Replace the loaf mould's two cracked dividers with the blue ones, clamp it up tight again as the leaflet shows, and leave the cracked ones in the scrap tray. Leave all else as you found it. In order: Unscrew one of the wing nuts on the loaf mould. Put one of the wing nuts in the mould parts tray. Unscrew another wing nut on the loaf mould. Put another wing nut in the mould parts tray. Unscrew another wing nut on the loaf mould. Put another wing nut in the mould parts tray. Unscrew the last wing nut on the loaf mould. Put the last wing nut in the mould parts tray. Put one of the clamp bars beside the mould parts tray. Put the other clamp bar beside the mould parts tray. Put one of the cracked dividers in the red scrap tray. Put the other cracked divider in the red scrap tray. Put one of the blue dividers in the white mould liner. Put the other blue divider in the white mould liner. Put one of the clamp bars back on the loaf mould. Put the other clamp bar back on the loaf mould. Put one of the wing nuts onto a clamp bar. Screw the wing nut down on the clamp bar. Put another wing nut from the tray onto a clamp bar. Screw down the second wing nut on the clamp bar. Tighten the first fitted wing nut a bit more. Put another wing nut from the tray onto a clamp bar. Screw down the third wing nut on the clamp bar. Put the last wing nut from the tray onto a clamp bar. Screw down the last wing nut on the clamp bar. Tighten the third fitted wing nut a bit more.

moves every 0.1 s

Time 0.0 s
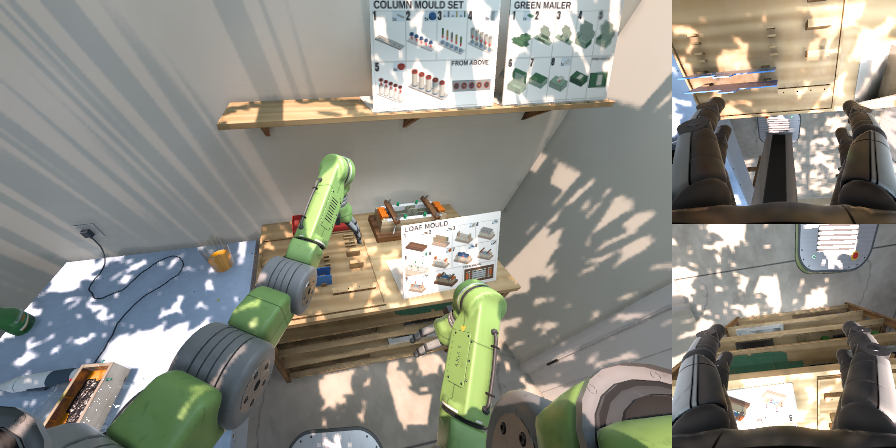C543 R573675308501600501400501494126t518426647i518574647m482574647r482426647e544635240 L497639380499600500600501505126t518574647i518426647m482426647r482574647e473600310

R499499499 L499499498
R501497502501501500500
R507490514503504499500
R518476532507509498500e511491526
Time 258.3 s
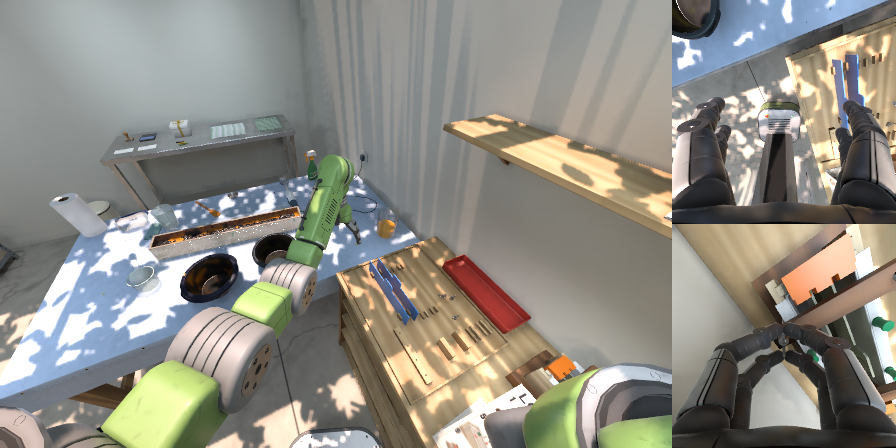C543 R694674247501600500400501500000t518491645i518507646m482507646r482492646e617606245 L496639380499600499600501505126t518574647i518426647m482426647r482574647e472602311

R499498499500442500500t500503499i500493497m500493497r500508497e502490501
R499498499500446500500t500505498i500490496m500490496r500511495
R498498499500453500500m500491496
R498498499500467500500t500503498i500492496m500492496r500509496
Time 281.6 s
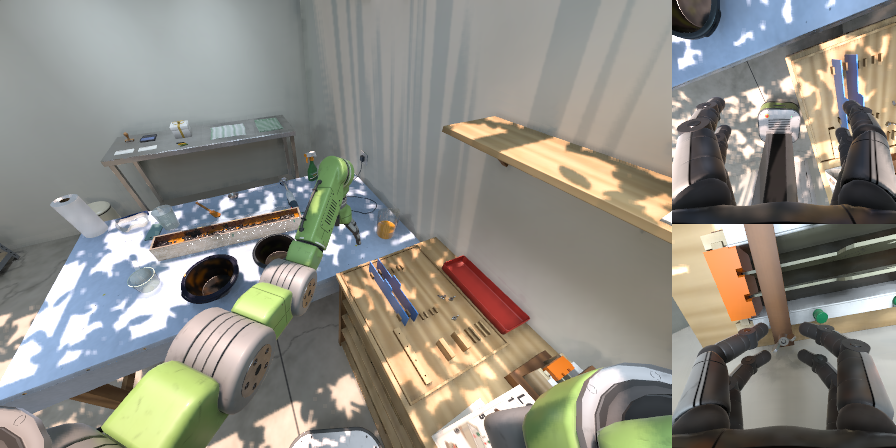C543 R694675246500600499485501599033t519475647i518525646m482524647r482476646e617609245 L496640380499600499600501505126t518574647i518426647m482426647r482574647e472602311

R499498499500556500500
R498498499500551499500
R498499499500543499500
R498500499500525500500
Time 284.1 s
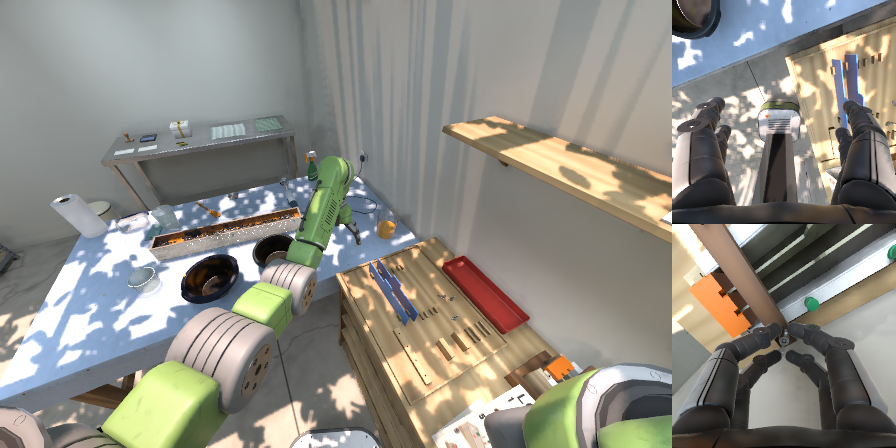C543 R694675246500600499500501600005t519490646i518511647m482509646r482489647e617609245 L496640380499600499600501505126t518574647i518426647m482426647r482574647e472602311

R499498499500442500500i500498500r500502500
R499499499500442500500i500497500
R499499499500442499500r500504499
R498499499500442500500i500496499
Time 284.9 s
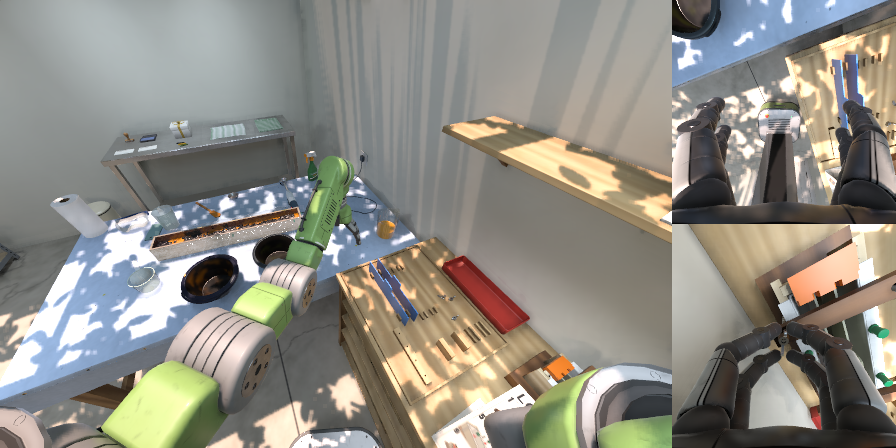C543 R694675247500600500400500491004t519490647i518510647m482510646r482489647e617607245 L496640380499600499600501505126t518574647i518426647m482426647r482574647e472602311

R498498499500443500500r500504498
R498498499501448500500r500504498
R499498499501457500500
R499498499500475499500
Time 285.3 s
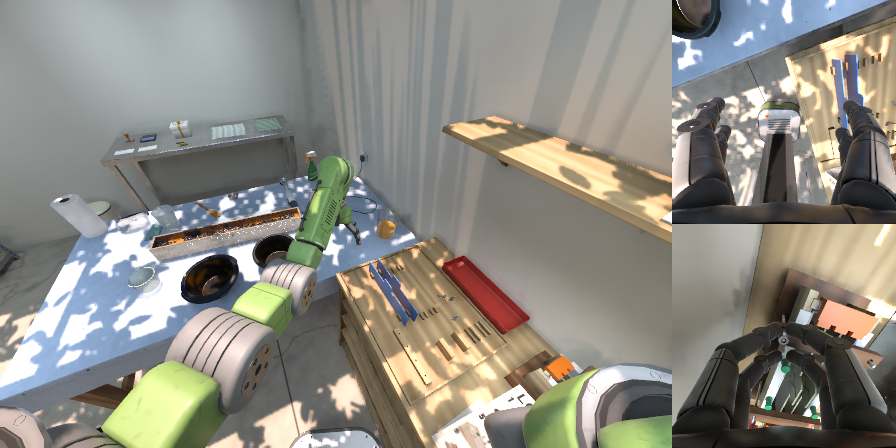C543 R694675247500600501433500426003t519490647i518509647m482510646r482491646e617605245 L496640380499600499600501505126t518574647i518426647m482426647r482574647e472602311

R498498499500491499500i500498499
hold
hold
Rt500496500i500502499m500504500r500499500
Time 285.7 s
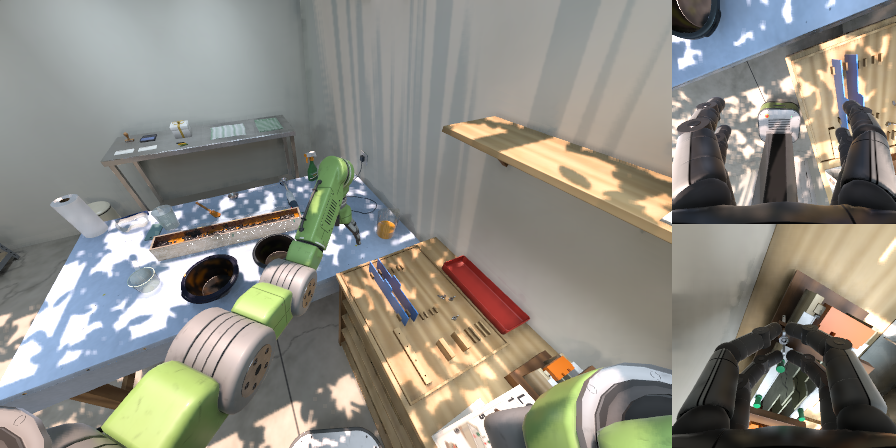C543 R694675247501600501439501421003t519490647i518509646m482510646r482491646e616606245 L496640380499600499600501505126t518574647i518426647m482426647r482574647e472602311

Rt500491500i500509499m500509500r500492500
Rt500486500i500517499m500514500r500484500
Ri500514500r500485500
Ri500509501r500490500
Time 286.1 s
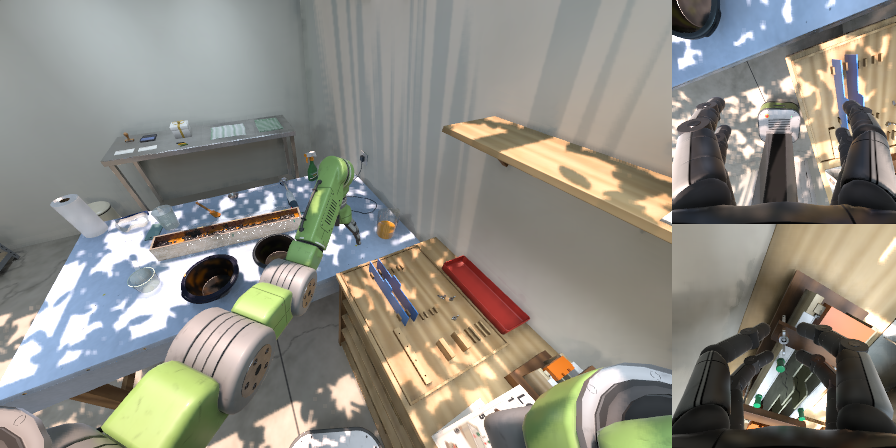C543 R694675247501600501439501421031t519477647i518523645m482523646r482477646e616606245 L496640380499600499600501505126t518574647i518426647m482426647r482574647e472602311

Ri500503501
R499499499500504500500
R499499499500519500500
R498499499500536500500
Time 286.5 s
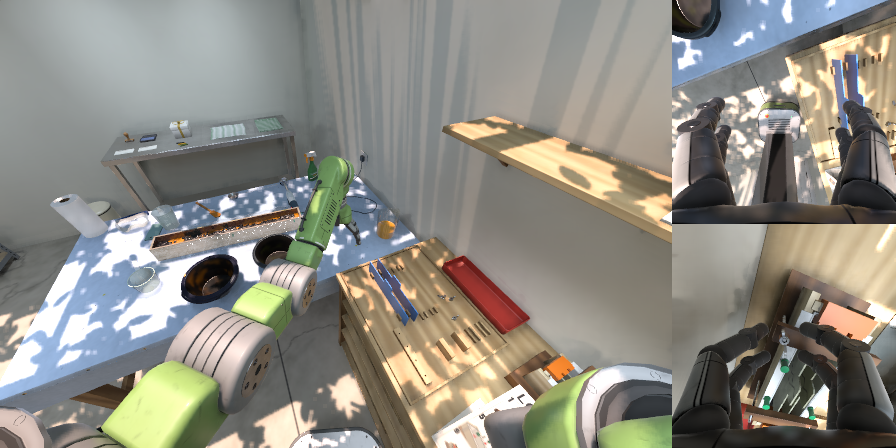C543 R694675247501600500426501433034t519476647i518525646m482524646r482475646e616606245 L496640380499600499600501505126t518574647i518426647m482426647r482574647e472602311

R498499499500549500500
R498499499500555500500
R498499499500557500500r500501501
R498499499500557500500
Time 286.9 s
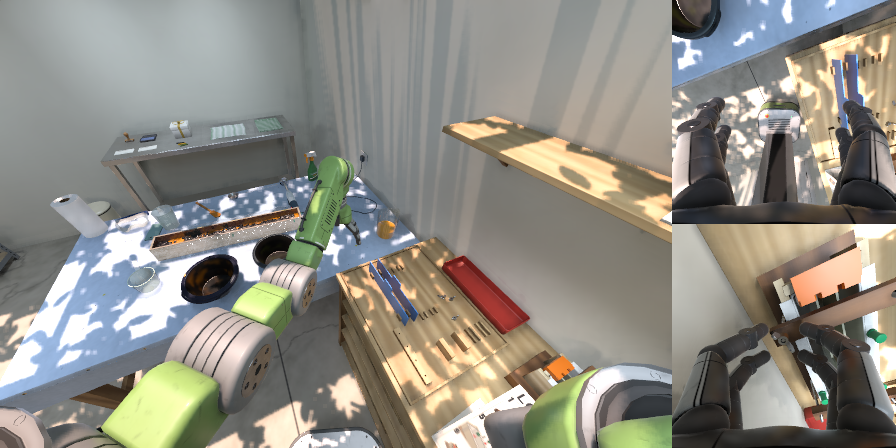C543 R694675247501600500400501506034t519476647i518525646m482524646r482475646e617607245 L496640380499600499600501505126t518574647i518426647m482426647r482574647e472602311

R499499499500558500500
R498499499500558500500
R499498499500558500500
R499499499500557500500
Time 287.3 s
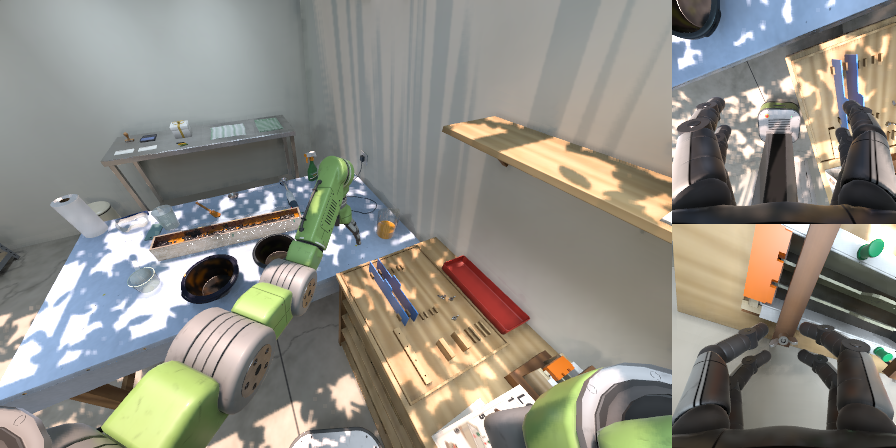C543 R694675247500600499437501578034t519476647i518525646m482524646r482476647e617609245 L496640380499600499600501505126t518574647i518426647m482426647r482574647e472602311

R499499499500557500500
R498499498500557500500
R498498498500558499500
R498499499500556499500
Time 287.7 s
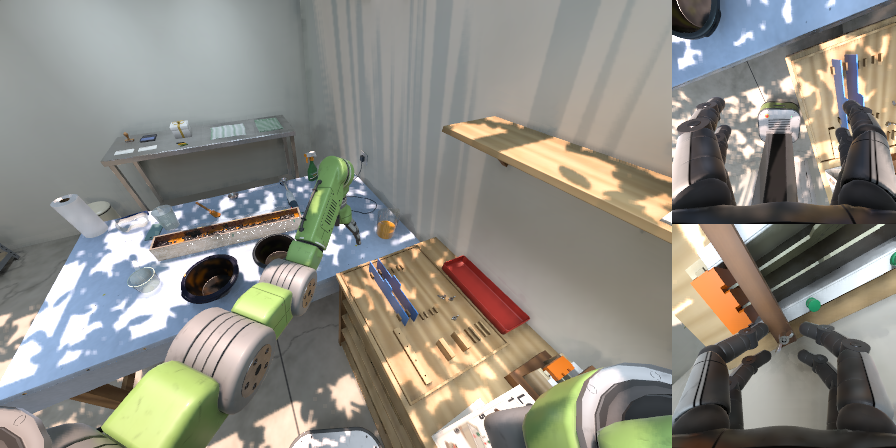C543 R694675246500600499515501599034t519476647i518525646m482524646r482476647e617610245 L496640380499600499600501505126t518574647i518426647m482426647r482574647e472602311

R498499499500552500500
R499498499501543500500
R498499499501525500500
R498499499500509500500
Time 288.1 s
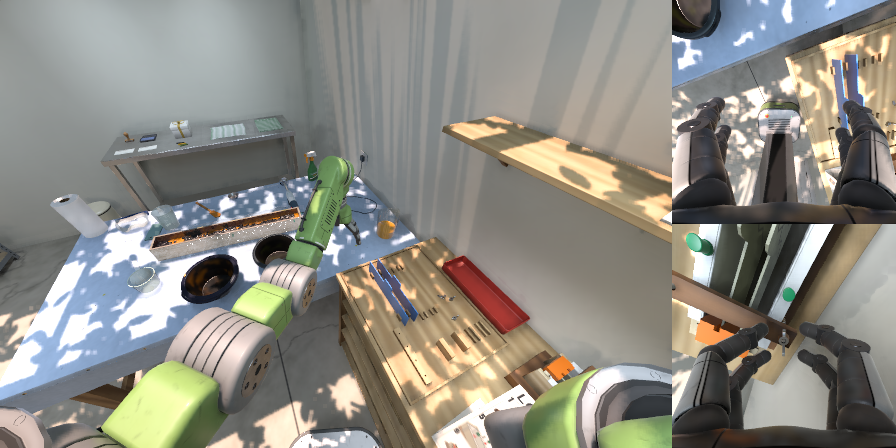C543 R694675247499600500561501579034t519476647i518525646m482524646r482476647e617610245 L496640380499600499600501505126t518574647i518426647m482426647r482574647e472602311

hold
hold
Rt500504500i500497500m500497500r500504500
Rt500505500i500496500m500496500r500506500
Rt500505500i500496500m500496500
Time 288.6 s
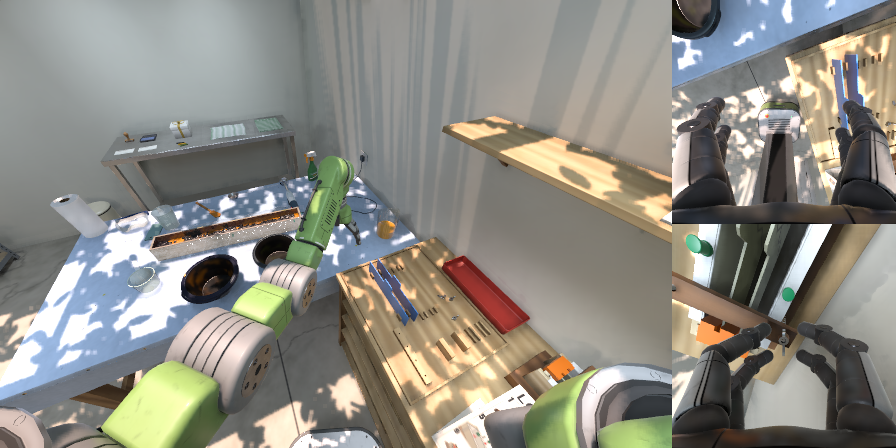C543 R694675247499600499561501579027t519479647i518522646m482522646r482480647e617610245 L496640380499600499600501505126t518574647i518426647m482426647r482574647e472602311

Rt500505500i500496500m500496500r500506500
Rt500505500i500496500m500496500r500506500
Rt500505500i500496500m500496500r500506500
Rt500505500i500496500m500496500r500506499
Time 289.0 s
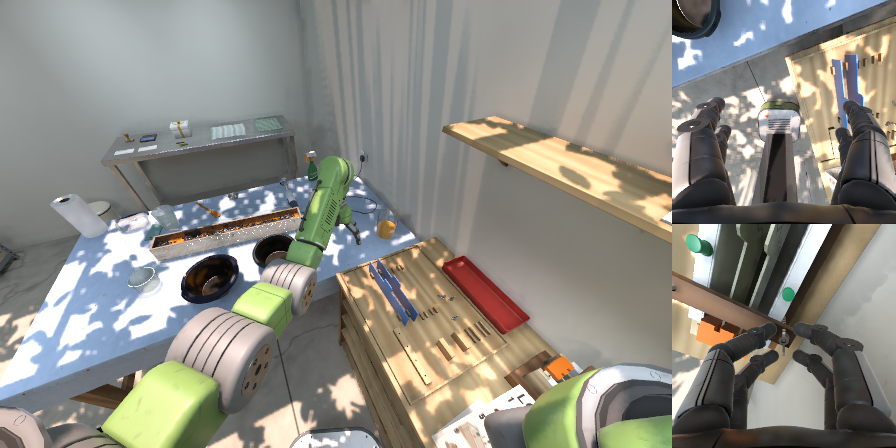C543 R694675247499600499561501579017t519485647i518518646m482517646r482486647e617610245 L496640380499600499600501505126t518574647i518426647m482426647r482574647e472602311

Rt500505500i500496500m500496500r500505499
Rt500504500i500496500m500496500r500503500
Ri500496500m500496500
Ri500496500m500496500
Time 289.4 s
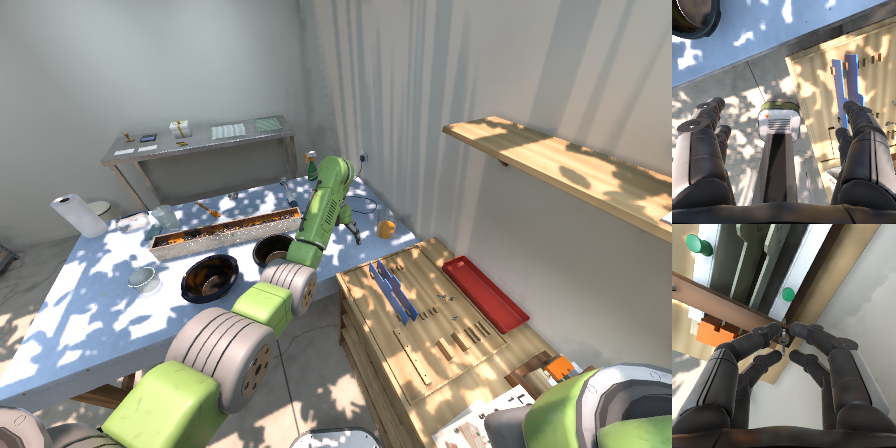C543 R694675247499600499561501579008t519490647i518514646m482513646r482490647e617610245 L496640380499600499600501505126t518574647i518426647m482426647r482574647e472602311

Ri500496500m500496500
R498499499500496500500t500504499i500496499m500496499r500506498
R498499499500481500500t500501500i500498500m500498500r500501500
R498499499500464500500
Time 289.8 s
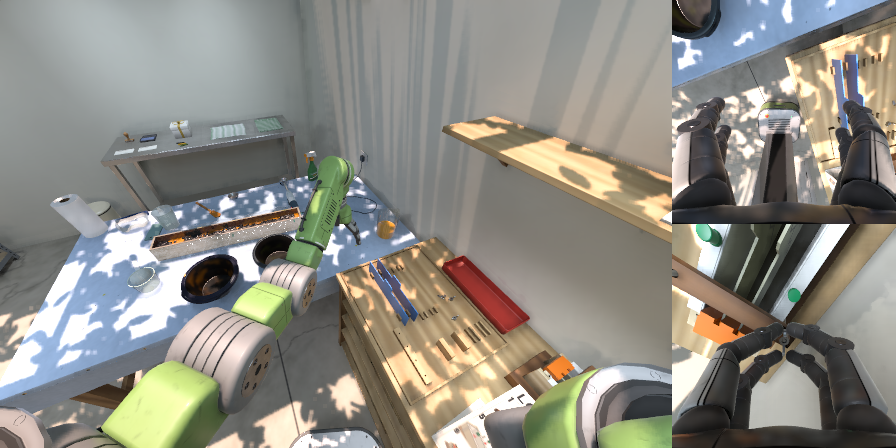C543 R694675246500600499546501589003t519492646i518511646m482509646r482490647e617610245 L496640380499600499600501505126t518574647i518426647m482426647r482574647e472602311

R498499499500451500500t500498501
R498499499500445500500r500501499
R499499499501443500500t500499500i500498500
R499499499500442500500
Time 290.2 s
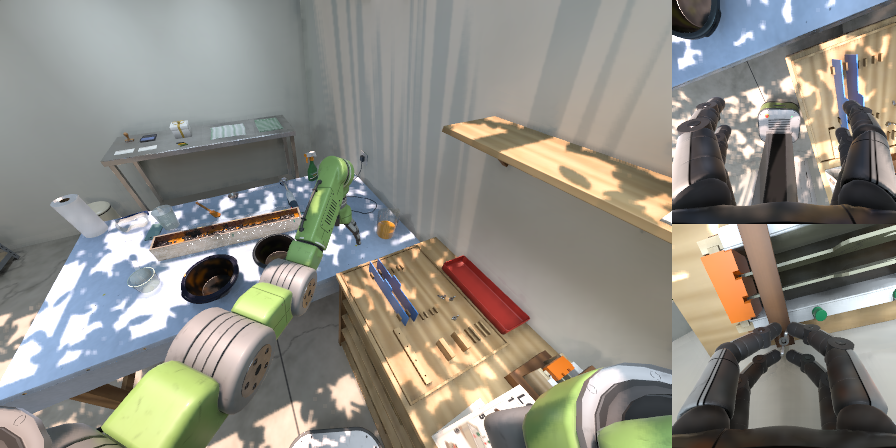C543 R694675246500600500470500595005t519490647i518511647m482509646r482488647e617609245 L496640380499600499600501505126t518574647i518426647m482426647r482574647e472602311

R499498499500442500500i500497500
R498499499500442500500r500503499
R498498499500442500500i500496499
R498499499500443500500r500504499
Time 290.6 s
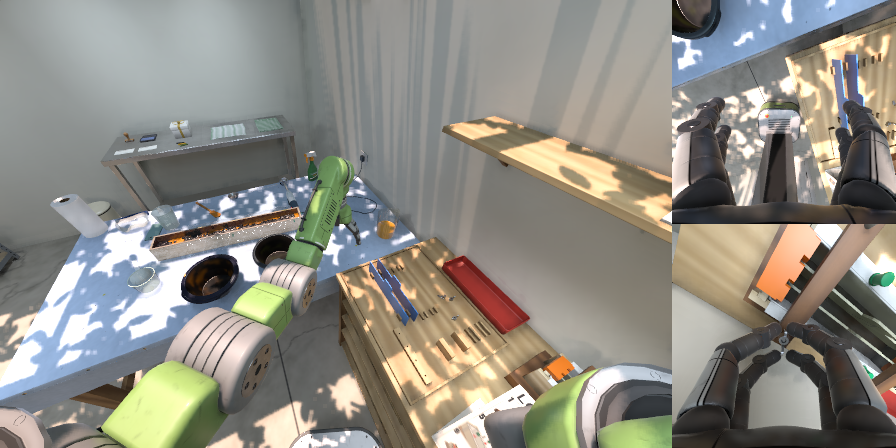C543 R694675247500600499409501541005t519490647i518511647m482509646r482488647e617608245 L496640380499600499600501505126t518574647i518426647m482426647r482574647e472602311

R499499499500443500500
R499499499500442500500
R498499499500442500500i500496498e500492500
R498498499501443500500
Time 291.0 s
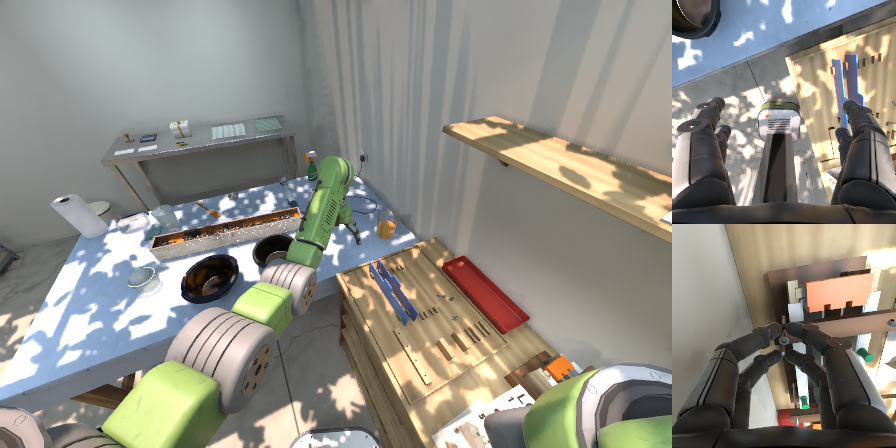C543 R694675247500600500408500460004t519490647i518510647m482509646r482490647e617606245 L496640380499600499600501505126t518574647i518426647m482426647r482574647e472602311

R498498499501448500500r500503498
R499498499500457500500
R499499499500475499500
hold
